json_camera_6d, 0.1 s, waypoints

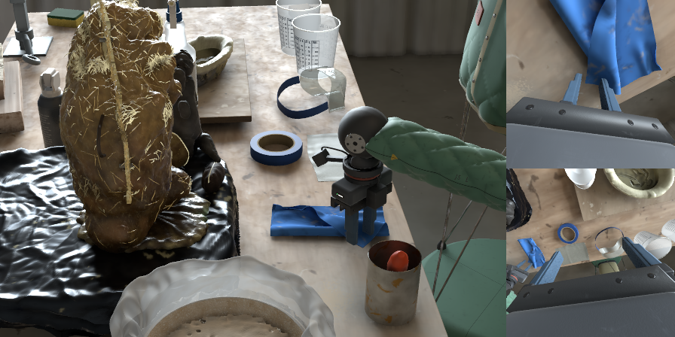R -14 -405 1757, 2 86 52, -5 -52 85, 110. L 195 116 1520, 3 85 53, 75 -37 55, 33. Camera 911, -1 -86 -52
{"right": {"position": [-0.014, -0.405, 1.757], "rotation": [-0.999, 0.038, -0.032, -0.047, -0.517, 0.855], "gripper": 0.110}, "left": {"position": [0.195, 0.116, 1.520], "rotation": [-0.664, -0.374, 0.648, 0.747, -0.372, 0.551], "gripper": 0.033}}

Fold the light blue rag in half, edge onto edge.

{"right": {"position": [-0.014, -0.406, 1.757], "rotation": [-0.999, 0.037, -0.032, -0.046, -0.516, 0.855], "gripper": 0.110}, "left": {"position": [0.194, 0.118, 1.522], "rotation": [-0.624, -0.391, 0.677, 0.781, -0.352, 0.516], "gripper": 0.033}}
